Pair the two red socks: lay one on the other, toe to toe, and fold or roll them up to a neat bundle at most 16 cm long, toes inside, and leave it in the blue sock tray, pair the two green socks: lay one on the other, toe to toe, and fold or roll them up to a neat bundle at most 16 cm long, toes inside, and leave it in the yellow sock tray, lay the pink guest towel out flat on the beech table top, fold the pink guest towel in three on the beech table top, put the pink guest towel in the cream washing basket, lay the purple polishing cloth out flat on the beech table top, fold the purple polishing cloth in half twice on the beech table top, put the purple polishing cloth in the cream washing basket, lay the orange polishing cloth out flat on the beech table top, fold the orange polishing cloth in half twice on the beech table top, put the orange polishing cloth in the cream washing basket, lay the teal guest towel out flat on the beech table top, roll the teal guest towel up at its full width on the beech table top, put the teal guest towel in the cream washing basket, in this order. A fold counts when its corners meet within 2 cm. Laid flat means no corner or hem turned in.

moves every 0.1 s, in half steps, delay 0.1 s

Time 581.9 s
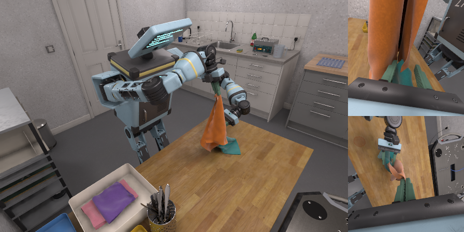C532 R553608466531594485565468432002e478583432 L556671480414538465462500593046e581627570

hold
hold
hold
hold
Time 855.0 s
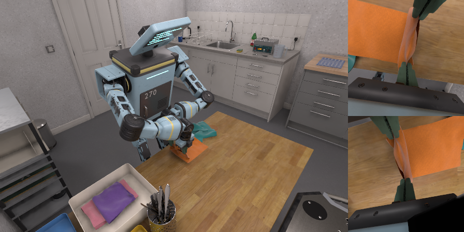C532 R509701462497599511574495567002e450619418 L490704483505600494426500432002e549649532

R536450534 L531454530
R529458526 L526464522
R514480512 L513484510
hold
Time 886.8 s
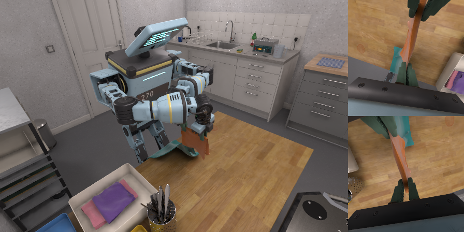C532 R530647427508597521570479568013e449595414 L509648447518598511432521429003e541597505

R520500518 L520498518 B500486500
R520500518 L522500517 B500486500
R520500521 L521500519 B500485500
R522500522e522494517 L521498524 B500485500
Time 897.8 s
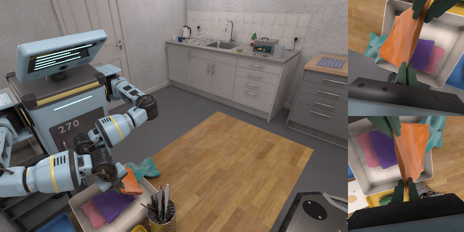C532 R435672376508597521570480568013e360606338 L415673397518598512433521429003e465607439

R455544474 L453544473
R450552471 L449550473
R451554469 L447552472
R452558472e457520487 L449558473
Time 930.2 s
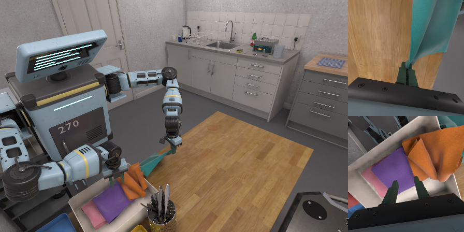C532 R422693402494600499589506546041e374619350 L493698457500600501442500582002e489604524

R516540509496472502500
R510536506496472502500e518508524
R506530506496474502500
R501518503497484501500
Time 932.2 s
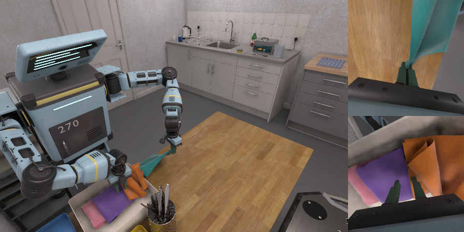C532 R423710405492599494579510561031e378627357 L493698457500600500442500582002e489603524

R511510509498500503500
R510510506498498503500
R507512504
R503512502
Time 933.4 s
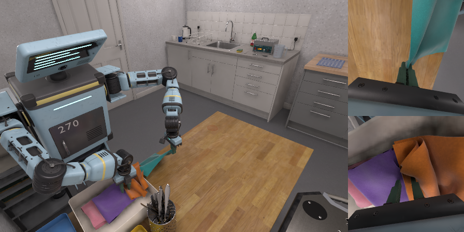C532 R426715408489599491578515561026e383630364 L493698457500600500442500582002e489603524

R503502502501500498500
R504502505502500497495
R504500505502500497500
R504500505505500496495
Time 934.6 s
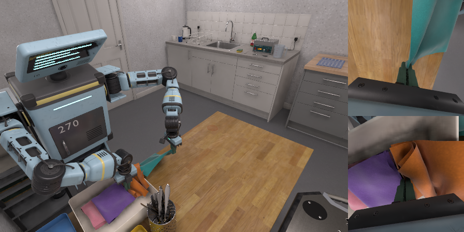C532 R429715410494600495578508562002e382631363 L493698457500600500442500582002e489603524

hold
hold
R501502498500500500505
hold
hold
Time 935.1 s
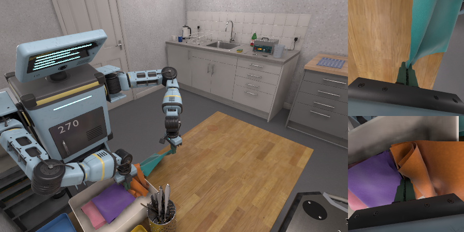C532 R429715410494600495578508562002e382631363 L493698457500600500442500582002e489603524

R498496499503500499500
R500488500505500496500
R500480500504500493500e496484484
R499476502504500493500
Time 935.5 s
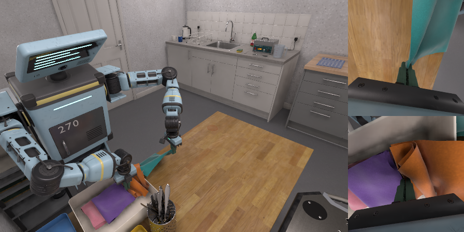C532 R429714410495600497578506562002e381630361 L493698457500600500442500582002e489603524

R499476502505500496500
R500480500505500496500
R500488500
hold
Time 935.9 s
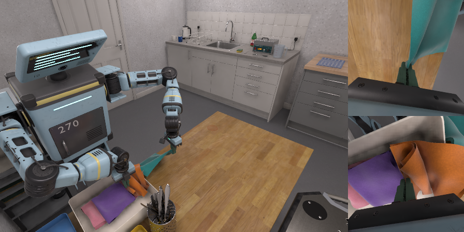C532 R429709410500600500578501562002e379627358 L493698457500600500442500582002e489603524

hold
hold
hold
R500492500502500497500
R502482501505500496500
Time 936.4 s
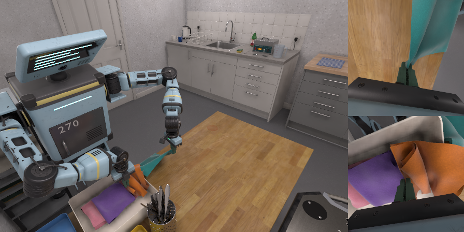C532 R429708410500600500578500562002e379627358 L493698457500600500442500582002e489603524

R504470500505500496500
R506464501505498496500
R504460500505498496500
R504458500505500496500
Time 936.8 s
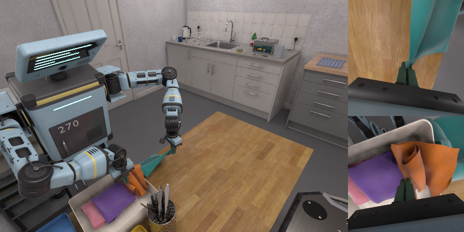C532 R430702410504600504578495562002e378624355 L493698457500600500442500582002e489603524

R505456499505500496500
R505456499504498498500
R508454498504498498500
R510454499505498496500
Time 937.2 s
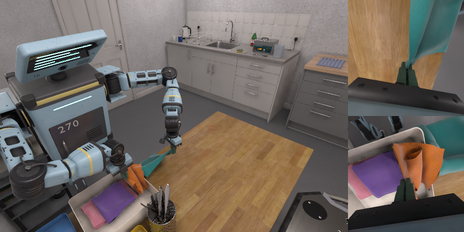C532 R431692410506600507577491563002e376620352 L493698457500600500442500582002e489603524

R510456499505498496500
R509456496503500495500e496472491
R506460497503500495500
R505464496505498496500
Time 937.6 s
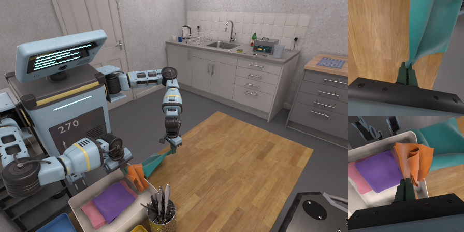C532 R433682409510599509577486563002e375615350 L493697457500600500442500582002e489603524

R505470496505498496500
R505476496504500498500
R503486499
R503496499501500498500
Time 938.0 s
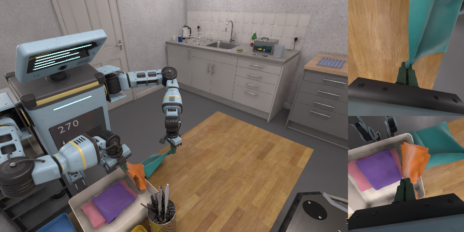C532 R433676408512599512576483563002e374612348 L493698457500600500442500582002e489603524

R500500500
hold
hold
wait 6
R503494502 L506500506
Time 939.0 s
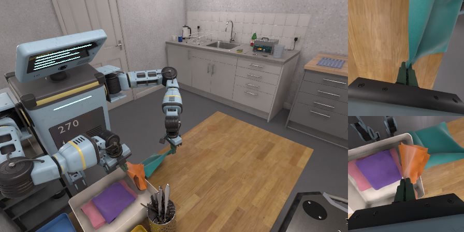C532 R433676408513598513576482563002e373612347 L493698457500600500442500582002e489603524

R508486507 L512500511
R513482510501500498500 L518500517
R514482512 L521500519e494508522
R517484514503500499500 L523500520
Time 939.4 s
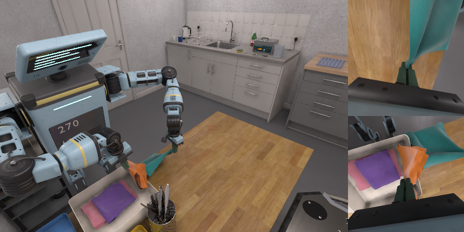C532 R435673410513598513575481563002e374611348 L496698460500600500442500582002e489603526

R521486516 L524500523
R522486517502500497500 L526498519
R520492518 L521502519
R519496515 L518502517
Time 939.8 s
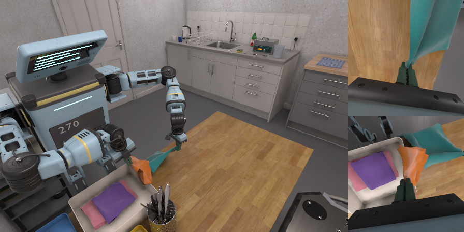C532 R440671413514598514575480563002e378610351 L501698464500600500442500582002e487604530

R516498512501500498500e511494513 L515500513
L510500506
hold
hold
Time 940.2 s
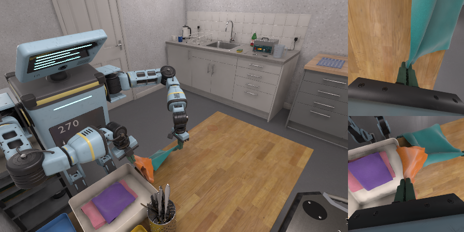C532 R442670416515598515575479563002e380609353 L504697467500600500442500582002e487604532

R500500500
hold
hold
hold
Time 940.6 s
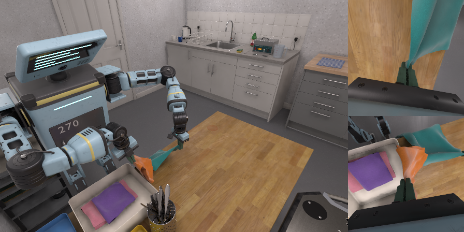C532 R442670416515598515575479563002e380609353 L503698467500600500442500582002e487604531

hold
hold
hold
hold
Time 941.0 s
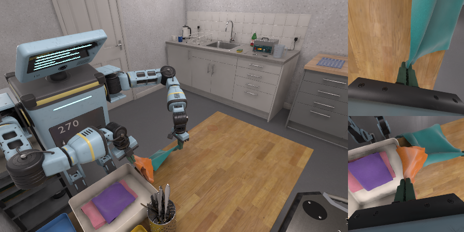C532 R442670416515598515575479563002e380609353 L503698467500600500442500582002e487604531

hold
hold
hold
hold
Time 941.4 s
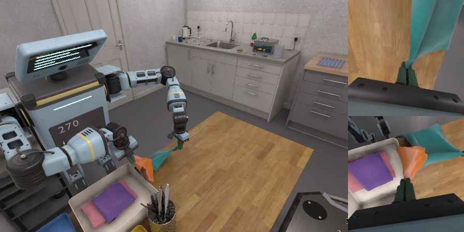C532 R442670416515598515575479563002e380609353 L503698467500600500442500582002e487604531

hold
hold
hold
hold
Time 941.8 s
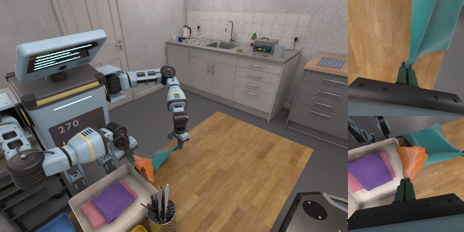C532 R442670416515598515575479563002e380609353 L503698467500600500442500582002e487604531

hold
hold
hold
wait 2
B500501500
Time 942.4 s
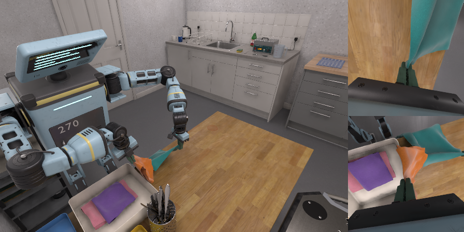C532 R442670416515598515575479563002e380609353 L503698467500600500442500582002e487604531

B500503500
B500507500
B500512500
B500516500
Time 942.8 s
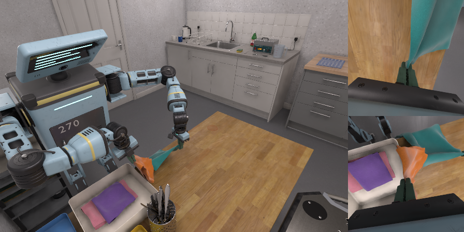C532 R443670416515598515575479563002e381609354 L504698467500600501442500582002e488604532

B501520500
B501524500
B500527500
B500530500
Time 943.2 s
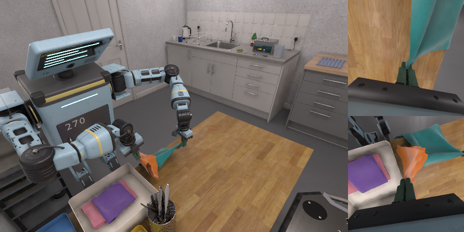C532 R449670422515598515575479563002e387609360 L510698473500600501442500582002e494604538

B501533500
B501535500
B501536500
B500537500
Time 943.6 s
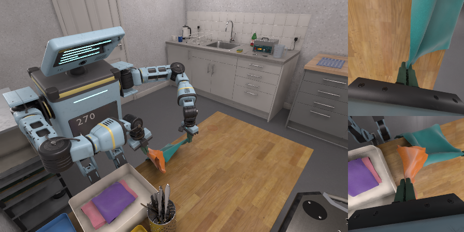C532 R459670432515598515575479563002e397609370 L520698483500600500442500582002e504604548

B500539500
L499500502 B501539500
B501538500
B501537500
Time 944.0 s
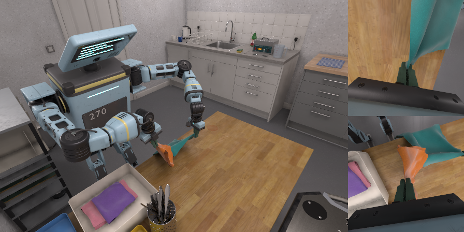C532 R469670442515598515575479563002e408609381 L530698493500600500442500582002e515604559

B501535499
B500533499
B500531500
B500528500
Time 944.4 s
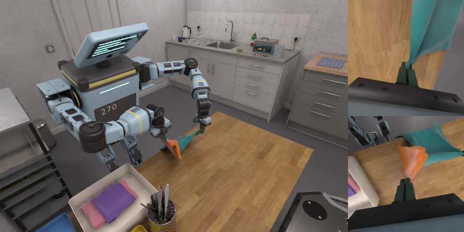C532 R482670454515598515575479562002e419609392 L543698505500600500442500582002e526604570

B501524500
B501521500
B500517500
B500513500
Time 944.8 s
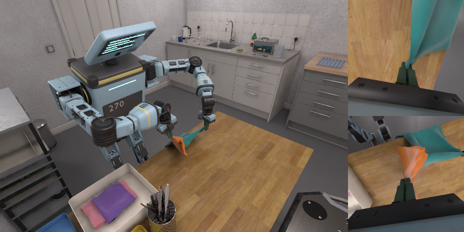C532 R489670461515598515575479562002e427609399 L550698512500600500442500582002e534604577

B500509500
hold
hold
hold
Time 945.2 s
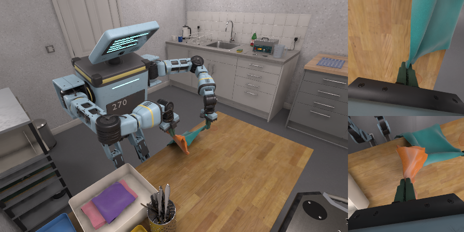C532 R492670465515598515575479562002e430609402 L554698516500600500442500582002e537604580

hold
hold
hold
hold
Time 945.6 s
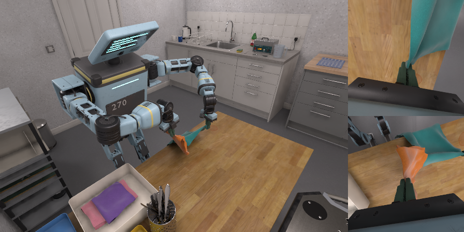C532 R492670464515598515575479562002e430609402 L553698515500600500442500582002e537604580

hold
hold
hold
hold
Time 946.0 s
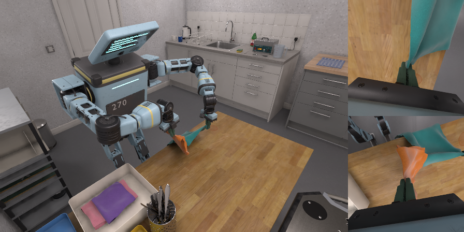C532 R492670464515598515575479562002e430609402 L553698515500600500442500582002e537604580

hold
hold
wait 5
R497500498 L497500498 B500501500
R496500495 L495500497 B500502500
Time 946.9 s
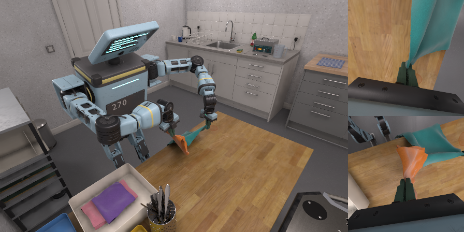C532 R492670464515598515575479562002e430609402 L553698515500600500442500582002e537604580

R496500495 L494500494 B501503500
R494500494 L494500494 B501505500
R491500492 L492500493 B501506500
R489500491 L491500492 B500507500
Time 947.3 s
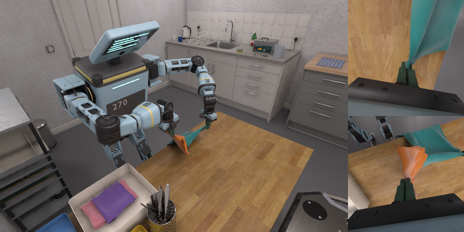C532 R492670464515598515575479562002e430609402 L553698515500600501442500582002e538604580

R487500490 L487500490 B501508500
R485500489 L485500489 B501509500
R485500489 L486500488 B501510500
R485500487 L485500487 B501511500
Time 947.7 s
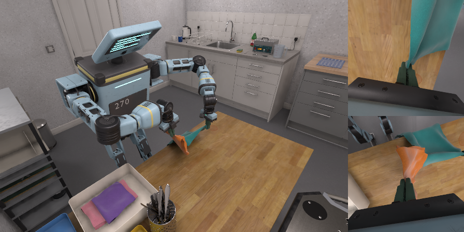C532 R492670464515598515575479562002e430609402 L553698515500600500442500582002e541605581

R483500486 L480500486 B501511500
R479500484 L478500485 B502512500
R478500483 L479500484 B502513500
R478500483 L480500482 B502514500
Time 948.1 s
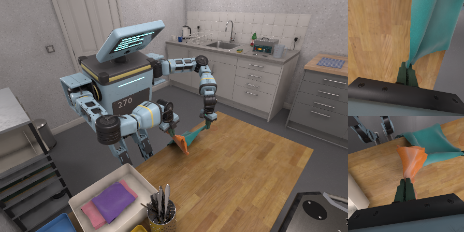C532 R492670464515598515575479562002e430609402 L553698515500600500442500582002e546605582

R479500484 L478500483 B501515500
R476500482 L476500482 B501515500
R474500481 L474500481 B502516500
R475500479 L474500481 B502516500
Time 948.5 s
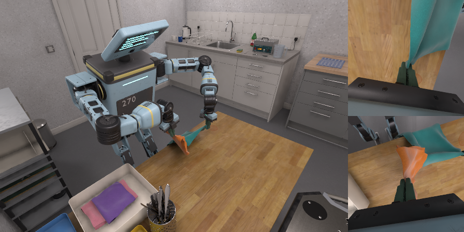C532 R492670464515598515575479562002e430609402 L553698515500600501442500582002e552605583

R475500479 L475500479e507496476 B502516500
R474500481e473492482 L475500479 B502517500
R473500480 L474498478 B502517499
R475498479 L474500481 B502517499
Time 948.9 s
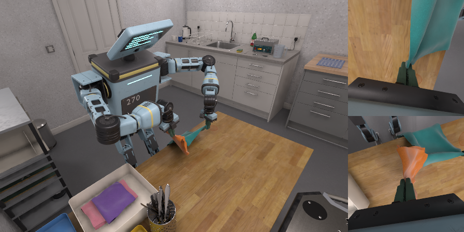C532 R492670464515598515575479562002e430609402 L553698515500600500442500582002e559605582

R473500480 L473502480 B502517500
R473500480 L471500479 B502517500
R474500478 L471500479 B502517500
R474500478 L474500478 B502517500
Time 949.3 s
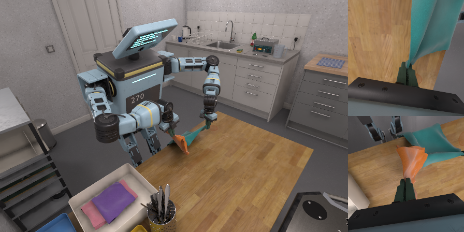C532 R492670464515598515575479562002e428608403 L553698515500600501442500582002e565606582

R474500481 L475500479 B502517500
R474500481 L474500481 B502517500
R475500479 L474500481 B502516500
R476500482 L476500482 B502515500
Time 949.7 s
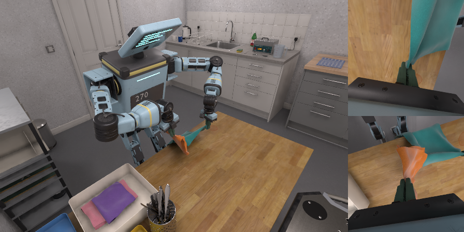C532 R492670464515598515575479562002e427608405 L553698515500600500442500582002e572607581

R476500482 L476498482 B502515500
R476500482 L479498481 B502515500
R478500483 L480500482e500498472 B502514500
R479500484 L479500484 B501513500
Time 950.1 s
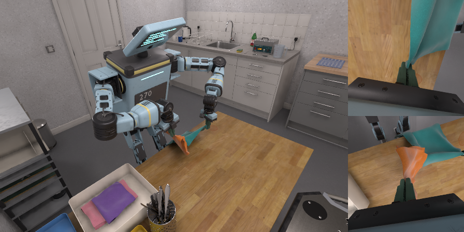C532 R492670464515598515575479562002e425608407 L553698515500600501442500582002e577608580

R481500485 L481500485 B501512500
R480500486 L480500486 B501511500
R485500487 L485500487 B501511500
R486500488 L486500488 B501510500
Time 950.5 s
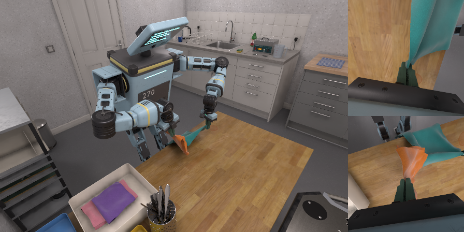C532 R492670464515598515575479562002e424608409 L553698515500600500442500582002e581608578

R485500489 L485500489 B501509500
R487500490 L487500490 B501508500
R489500491 L489500491 B501507500
R492500493 L492500493 B501505500
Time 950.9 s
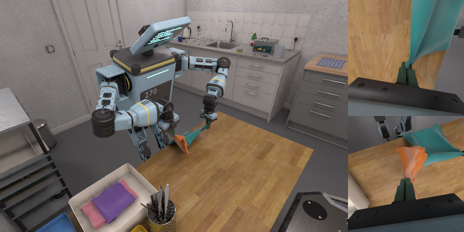C532 R492670464515598515575479562002e422607411 L553698516500600500442500582002e584609577

R494500494 L493500496 B501504500
R494500494 L493500496 B500504500
R495500497
L498500499
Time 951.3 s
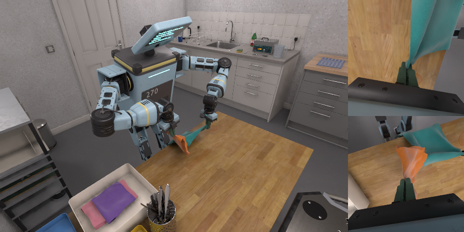C532 R492670464515598515575479562002e422607412 L553698516500600501442500582002e586609577

hold
hold
hold
hold
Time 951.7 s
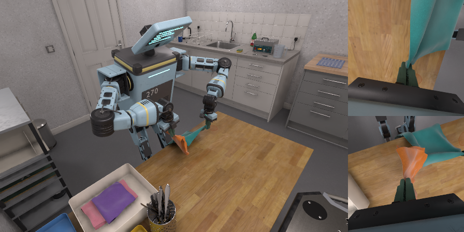C532 R492670464515598515575479562002e422607412 L553698515500600501442500582002e586609577

hold
hold
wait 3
R508502491498500499500 L509502492498500499500
R515504481 L519504483496500495500
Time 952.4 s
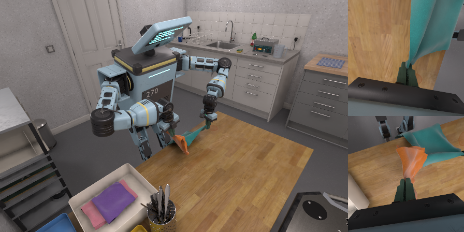C532 R492670465515598515575479562002e422607412 L553698516500600500442500582002e586609577

R522506474499500497500 L525506477496500495500
R529506470498500496500 L528506472496500495500
R531508467 L532506468496500495500
R533508463497500498500 L536508465494500494500
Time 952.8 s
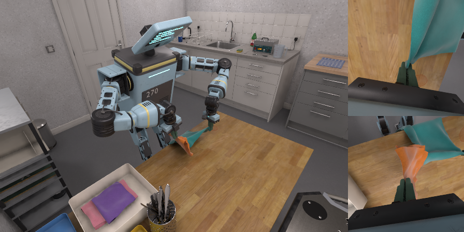C532 R496671460516598514575478563002e423608412 L557699512502600498442503582002e585610575

R533508459498502496500 L537510464494500494500
R536508458498502496500 L538510462494502494500
R538508458498500496500 L541510461496500495500e497502477
R538510458 L542510460495500497500
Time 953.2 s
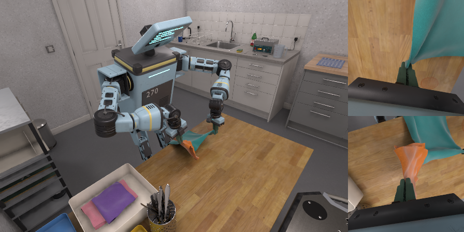C532 R503673452518598512575478562002e425609413 L565701504506600495442508581002e585611571

R538512458497500498500e519498504 L542508460493500496500
R538510458495500497500 L542508460494500494500
R537506459496500495500 L539508460494500494500
R533510463 L534512464496500495500
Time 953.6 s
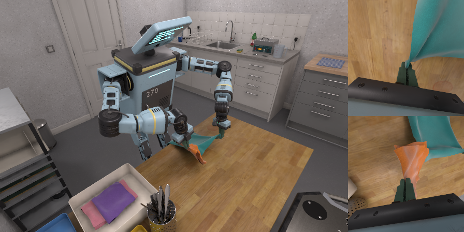C532 R511675443520598510574478563002e429609414 L574703496509599491443513581002e583612566

R529506466498502496500 L532508468496500495500
R525506468 L530506471494500494500
R522506474497500498500 L526506476494500494500
R519504479497500498500 L521506480496500495500
